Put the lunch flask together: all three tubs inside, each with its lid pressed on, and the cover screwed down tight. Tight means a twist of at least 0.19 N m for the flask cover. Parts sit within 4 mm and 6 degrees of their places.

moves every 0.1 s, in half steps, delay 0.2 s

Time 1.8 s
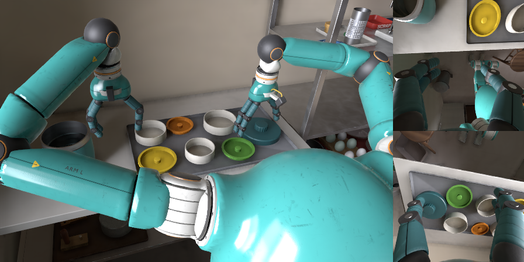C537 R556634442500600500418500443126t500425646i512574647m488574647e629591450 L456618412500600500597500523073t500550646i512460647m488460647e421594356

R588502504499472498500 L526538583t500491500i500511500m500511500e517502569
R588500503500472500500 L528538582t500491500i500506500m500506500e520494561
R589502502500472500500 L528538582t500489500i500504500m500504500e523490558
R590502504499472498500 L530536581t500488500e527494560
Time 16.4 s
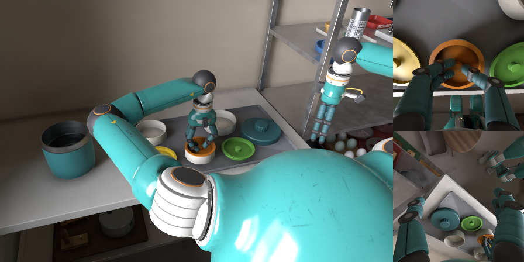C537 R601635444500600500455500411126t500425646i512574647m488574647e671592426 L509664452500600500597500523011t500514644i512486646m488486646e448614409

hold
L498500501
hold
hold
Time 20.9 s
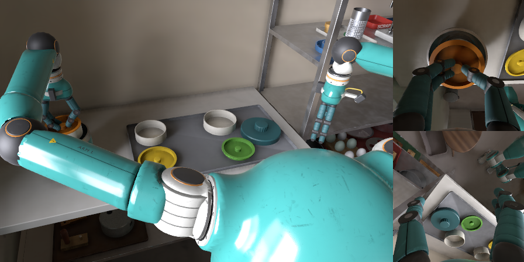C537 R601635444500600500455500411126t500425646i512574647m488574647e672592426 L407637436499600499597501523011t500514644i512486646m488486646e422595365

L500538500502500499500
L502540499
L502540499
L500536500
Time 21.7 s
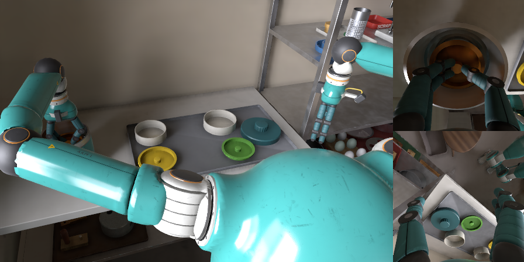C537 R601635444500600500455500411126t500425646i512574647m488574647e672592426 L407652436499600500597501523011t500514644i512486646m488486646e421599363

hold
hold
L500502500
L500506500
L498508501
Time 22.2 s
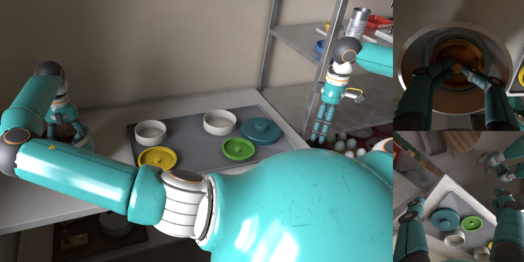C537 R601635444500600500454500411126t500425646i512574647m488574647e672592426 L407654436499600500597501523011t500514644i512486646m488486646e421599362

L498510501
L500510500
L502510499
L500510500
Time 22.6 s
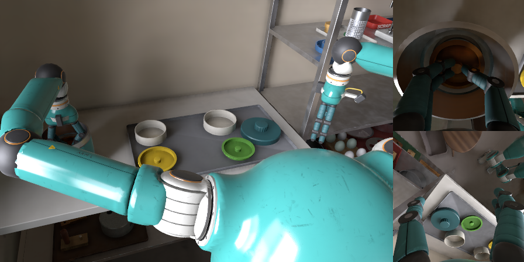C537 R601635444500600500455500411126t500425646i512574647m488574647e672592426 L407656436499600500597501523011t500514644i512486646m488486646e421600363

L499512498
L499512498
L500510500
L500508500
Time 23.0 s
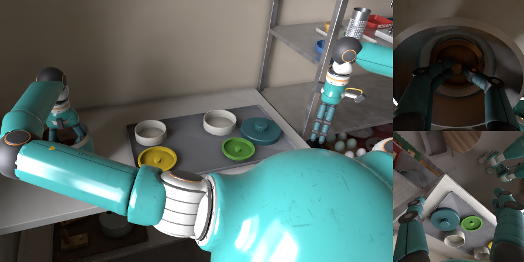C537 R601635444500600500455500411126t500425646i512574647m488574647e672592426 L407659436499600500597501523011t500514644i512486646m488486646e420601362

L500510500
L500510500
L500512500
L500510500
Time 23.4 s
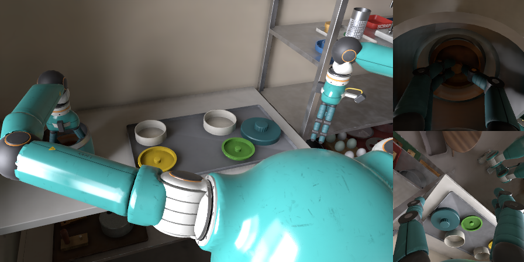C537 R601635444500600500455500411126t500425646i512574647m488574647e672592426 L407661436499600500597501523011t500514644i512486646m488486646e420601362

L500510500
L500508500
L500506500
L501506502
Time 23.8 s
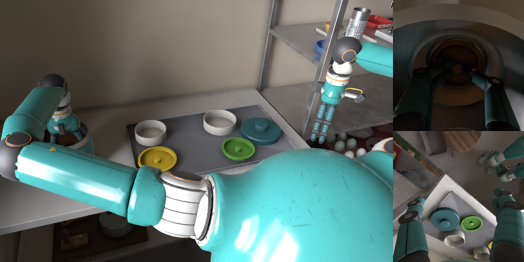C537 R601635444500600500455500411126t500425646i512574647m488574647e672592426 L407663436499600500597501523011t500514644i512486646m488486646e420602362

L501506502
L500500500
hold
hold
hold
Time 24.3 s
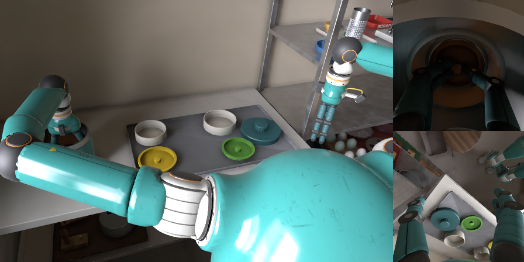C537 R601635444500600500455500411126t500425646i512574647m488574647e672592426 L407664436499600500597501523011t500514644i512486646m488486646e420602362

hold
hold
hold
hold
L499502503
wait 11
L500502500500498500500
L498502501500494500500
L498502501500490500500
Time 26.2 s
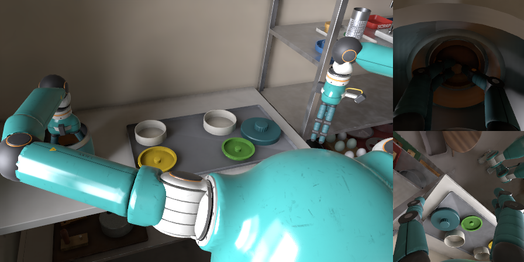C537 R601635444500600500455500411126t500425646i512574647m488574647e672592426 L407664436499600500597501523011t500514644i512486646m488486646e420602363

L498502501500488500500
L500502500500488500500
L500502500500488500500
L500502500500488500500
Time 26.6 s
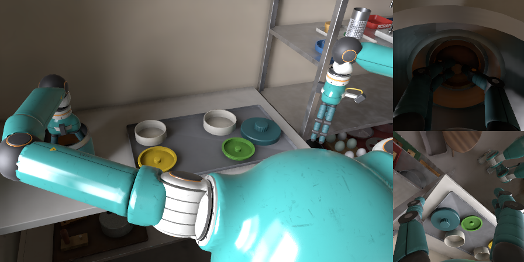C537 R601635444500600500455500411126t500425646i512574647m488574647e672592426 L406664436499600500595501531011t500514644i512486646m488486646e420602363

L500504500500488500500
L500504500500488500500
L500502500500488500500m500518492
L500502500500488500500
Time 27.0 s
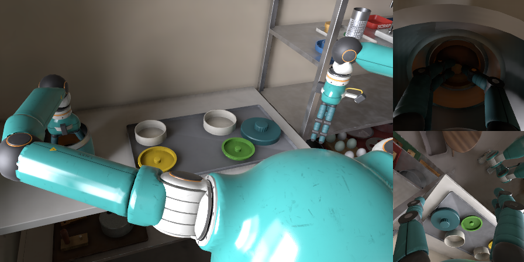C537 R601635444500600500455500411126t500425646i512574647m488574647e672592426 L406664436499600500592501539011t500514644i512487646m488486646e420602363

L500504500500488500500
L500502500500488500500
L498502501500488500500
L498504501500488500500
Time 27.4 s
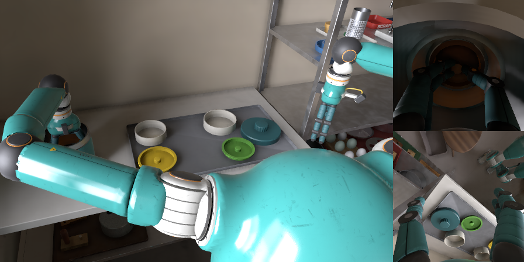C537 R601635444500600500455500411126t500425646i512574647m488574647e672592426 L406664436499600500588501547011t500514644i512487646m488486646e420602363

L500502500500488500500
L500502500500490500500
hold
hold
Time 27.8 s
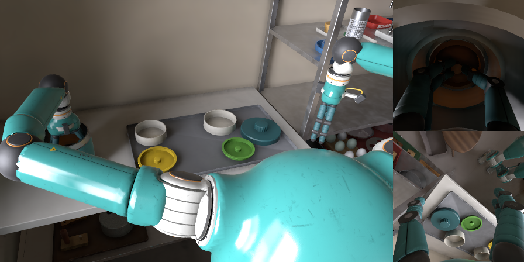C537 R601635444500600500455500411126t500425646i512574647m488574647e672592426 L406664436499600500584501554011t500514644i512487646m488486646e420602363

L500504500
L500510500
L500514500
L500518500
L500520500
hold
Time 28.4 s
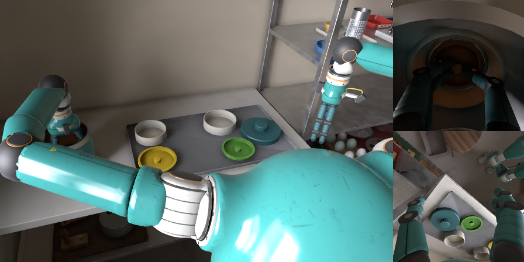C537 R601635444500600500455500411126t500425646i512574647m488574647e672592426 L406664436499600500584501554011t500514644i512487646m488486646e420602363

L498522501i500515494m500516494
hold
hold
hold
L500524500
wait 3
L498516501t500488495i500509497m500510497
L498508501t500498500i500502500m500502500
L498506501t500501500i500499500m500499500
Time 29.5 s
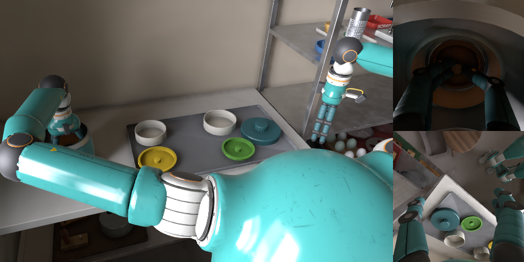C537 R601635444500600500455500411126t500425646i512574647m488574647e671592426 L406664436499600500584501554011t500514644i512486646m488485646e420603363

L500504500t500502500i500497500m500498500
L500502500t500502500m500498500
hold
L500500500
L500498500t500501500m500499500
L500492500t500501500
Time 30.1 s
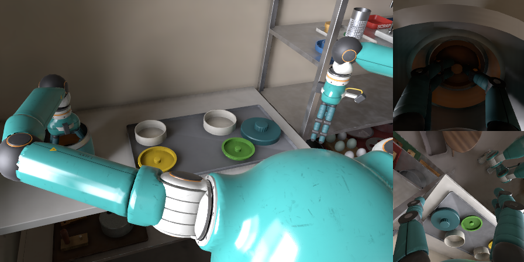C537 R601635444500600500455500411126t500425646i512574647m488574647e672592426 L406663436499600500584501554016t500516645i512483646m488483646e420602363

L500486500
L500478500
L500472500t500501500i500499500
L500464500t500502500i500498500
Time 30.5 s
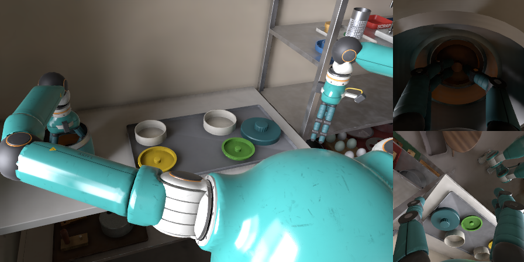C537 R601635444500600500454500411126t500425646i512574647m488574647e672592426 L406660436499600500584501554018t500517645i512483646m488482646e420602363

L500458500m500499500
L500452500t500502501
L499448498
L499444498
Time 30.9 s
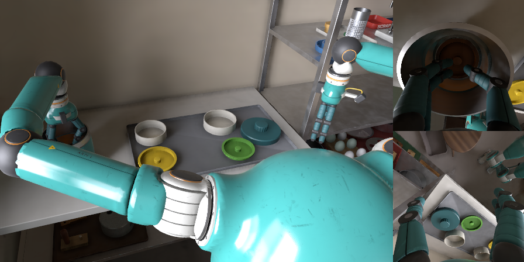C537 R601635444500600500454500411126t500425646i512574647m488574647e672592426 L406651436499600500584501554021t500519645i512481646m488482646e421599363

L500444500
L500450500
L500458500
L500474500
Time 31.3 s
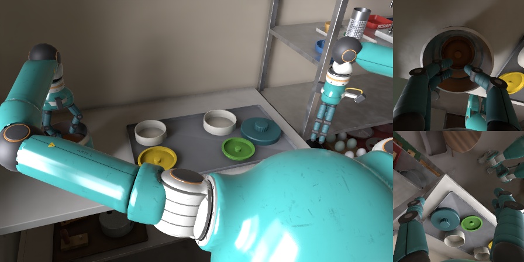C537 R601635444500600500454500411126t500425646i512574647m488574647e672592426 L406639436499600500584501554022t500520646i512481646m488481646e422597365

hold
hold
hold
L512500503t500503500i500497501m500497501
L529500506
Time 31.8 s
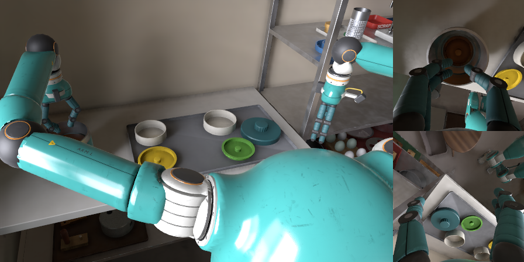C537 R601635444500600500455500411126t500425646i512574647m488574647e671592426 L406636436499600500584501554022t500520646i512481646m488481646e422596365

L545498507i500497500m500497500
L558498510
L572498512
L585498515
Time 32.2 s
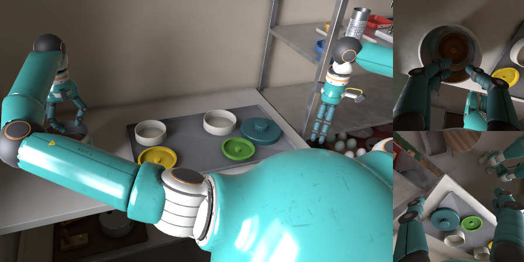C537 R601635444500600500455500411126t500425646i512574647m488574647e671592426 L414636437499600500584501554027t500523646i512479647m488479647e422596366

L594500517e506498517
L602504518
L603506517
L603510517
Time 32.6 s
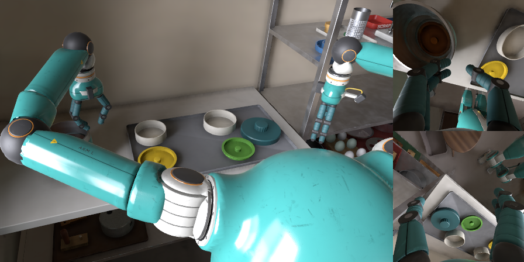C537 R601635444500600500454500411126t500425646i512574647m488574647e671592426 L433635441499600500584501554028t500523646i512478646m488478646e423596370

L603512517
L603514517
L602516518
L602518518e528506555
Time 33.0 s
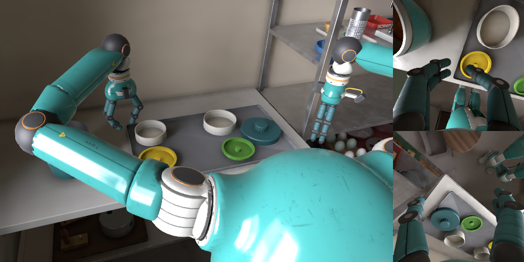C537 R601635444501600500455500411126t500425646i512574647m488574647e671592426 L456638444499600500584501554028t500523646i512478646m488478646e427599381

L602518518
L603518517
L603518517
L602518518501498497500
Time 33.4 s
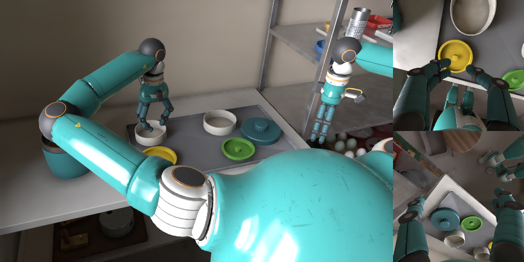C537 R601635444501600500455500411126t500425646i512574647m488574647e671592426 L479641448499600499584501554028t500523646i512478646m488478646e435601394

L600518519
L599518517
L601518516
L602518518
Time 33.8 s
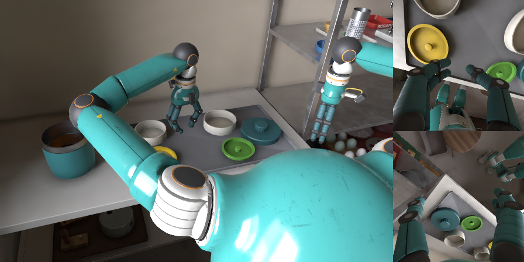C537 R601635444501600500454500411126t500425646i512574647m488574647e671592426 L501645452500600500583500555028t500523646i512478646m488478646e447604408

L602518518
L599522517
L592528516
L581538512
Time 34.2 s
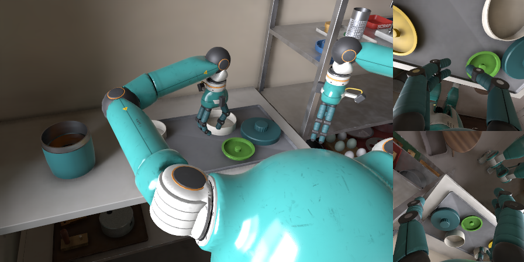C537 R601635444501600500455500411126t500425646i512574647m488574647e671592426 L524650456500600500583501555028t500523646i512478646m488478646e464606419

L560546509
L539548508
L522542505
L510532502
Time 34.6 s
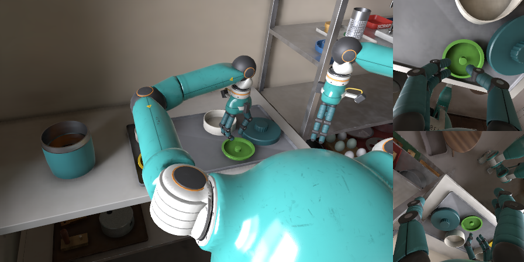C537 R601635444501600500455500411126t500425646i512574647m488574647e671592426 L539659459499600499583501555028t500523646i512478646m488478646e476610424

L504518500
hold
hold
hold
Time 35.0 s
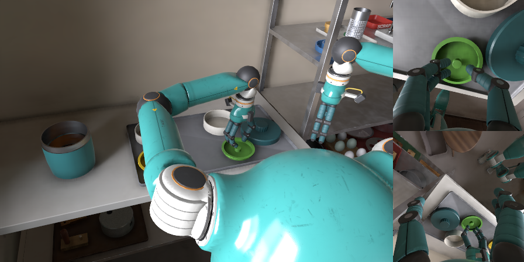C537 R601635444500600500455500411126t500425646i512574647m488574647e671592426 L542664459500600500583500555028t500523646i512478646m488478646e477613424

L499506498
L501512497
L503516496
L503518496
L501518497
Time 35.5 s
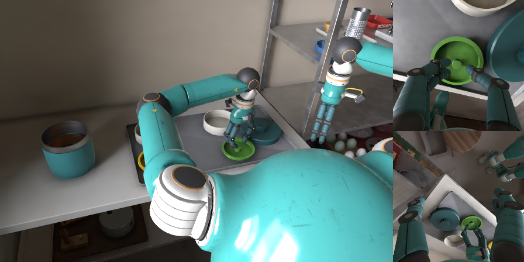C537 R601635444500600500455500411126t500425646i512574647m488574647e671592426 L542666459500600500583500555028t500523646i512478646m488478646e477614424

L500516500502500499500
L500514500
L500512500
L500508500
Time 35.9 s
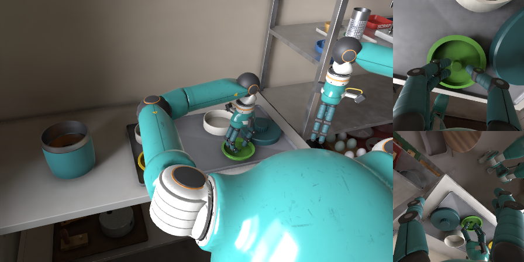C537 R601635444500600500454500411126t500425646i512574647m488574647e671592426 L542670458500600501583499555028t500523646i512478646m488478646e476616423

L500506500
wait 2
Lt500495500i500504500m500504500
L500504500
hold
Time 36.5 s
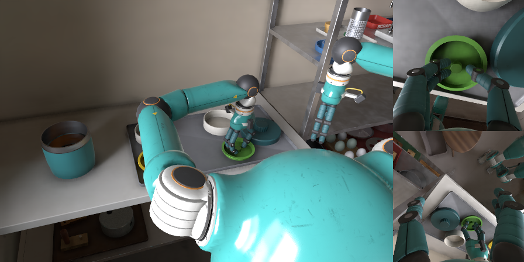C537 R601635444500600500455500411126t500425646i512574647m488574647e671592426 L542670458500600501583499555028t500522646i512478646m488478646e476616423

L499502498t500495500i500504501m500504501
Lt500495500i500499500m500499500
Lt500495500i500499500
Lt500495500
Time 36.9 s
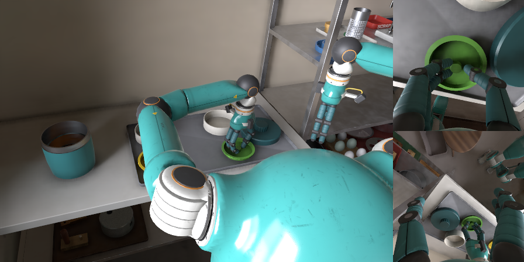C537 R601635444500600500455500411126t500425646i512574647m488574647e671592426 L542670458500600501583499555018t500517646i512482647m488482647e476616423

Lt500495500
Lt500494500
Lt500494500
Lt500493497i500507498m500506499
Lt500487492i500514495m500513496
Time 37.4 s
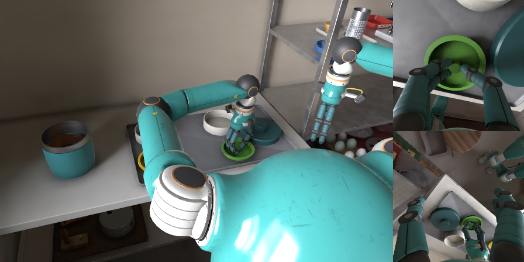C537 R601635444500600500455500411126t500425646i512574647m488574647e671592426 L543670458501600501583499555016t500512646i512479647m488479646e476616423

Lt500481489i500519493m500518494
Lm500516494
hold
hold
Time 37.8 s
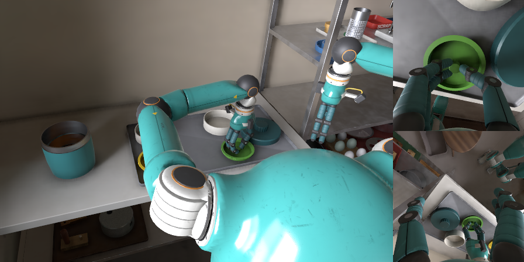C537 R601635444500600500455500411126t500425646i512574647m488574647e671592426 L543671458500600501583499555011t500510645i512482646m488482646e476616423

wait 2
L500492500
L500482500
L498468501
L496458502
L486450504
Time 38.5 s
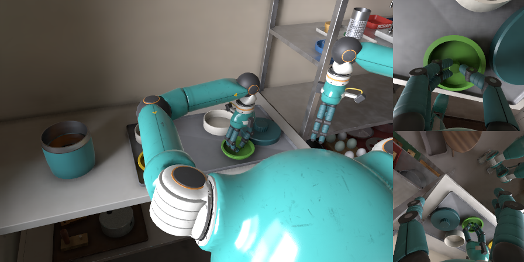C537 R601635444500600500455500411126t500425646i512574647m488574647e671592426 L542667458500600501583499555011t500510645i512482646m488482646e476614424

L470450507
L446466512
L424486518
L412496520
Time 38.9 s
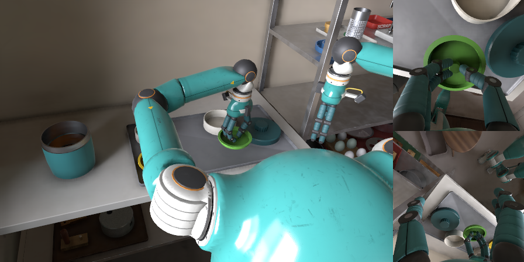C537 R601635444500600500455500411126t500425646i512574647m488574647e672592426 L536657460500600501583499555011t500510645i512482646m488482646e471609422

L410498521
L408500521
L407500522
L406498520
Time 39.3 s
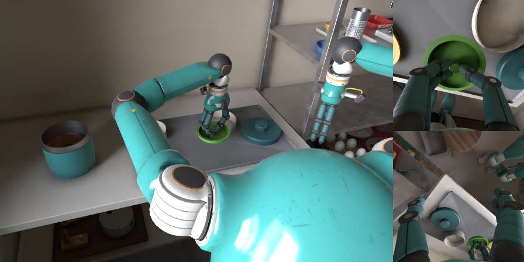C537 R601635444500600500455500411126t500425646i512574647m488574647e672592426 L516657465500600501583499555011t500510645i512482646m488482646e459609416

L406500520
L407502522
L407502522
L410500521
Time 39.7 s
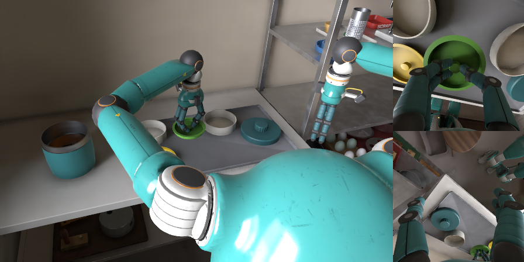C537 R601635444500600500455500411126t500425646i512574647m488574647e672592426 L495657469501600501583499555011t500510645i512482646m488482646e450609410

L414500519
L424500518
L434502516
L446508512
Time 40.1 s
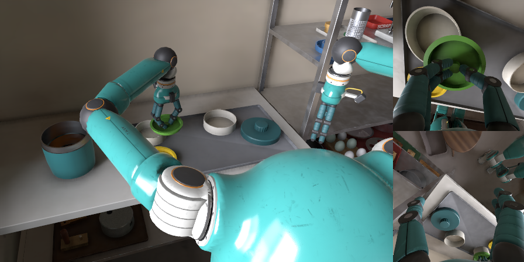C537 R601635444500600500454500411126t500425646i512574647m488574647e672592426 L476657474501600500583499555011t500510645i512482646m488482646e445608406

L458512509
L471514505
L481512502
L490506502
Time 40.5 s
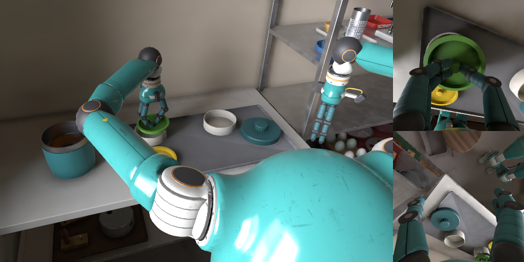C537 R601635444500600500454500411126t500425646i512574647m488574647e671592426 L466659476500600500583499555011t500510645i512482646m488482646e443609405

hold
hold
L502500499
hold
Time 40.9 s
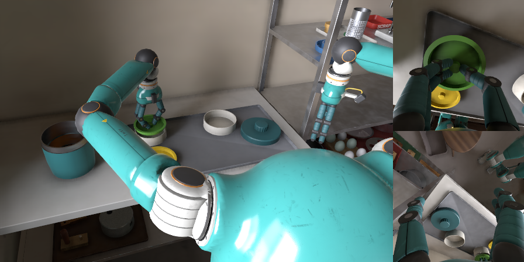C537 R601635444500600500455500411126t500425646i512574647m488574647e671592426 L465660476500600501583499555011t500510645i512482646m488482646e443609405

L499502498
L501504497
L501506497
L501506497
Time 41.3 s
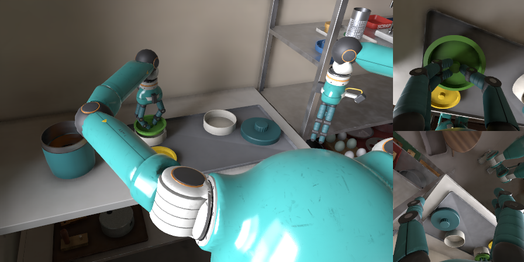C537 R601635444500600500455500411126t500425646i512574647m488574647e671592426 L465660476500600501583499555011t500510645i512482646m488482646e443610404

L501506497
hold
L500506500
L500506500
